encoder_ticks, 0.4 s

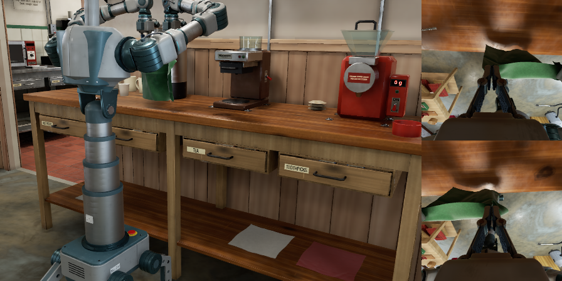R joints 118 22 -85 94 -65 102 -104, 435 -42 1180, 1 0 -100, -1 -100 0, 2. L joints 119 32 -85 99 115 -104 70, 436 115 1181, 0 0 -100, 0 -100 0, 2. Torso joints 348. Base. Camera -1061 -1145 1226, 83 49 -25, 51 -86 1
3395,2300,1080,3118,1306,3208,863,2,3399,2418,1076,3174,3356,862,2849,2,348,0,0,2048

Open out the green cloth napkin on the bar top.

3395,2300,1079,3117,1306,3208,863,0,3399,2418,1076,3174,3356,862,2848,1,348,0,0,2048
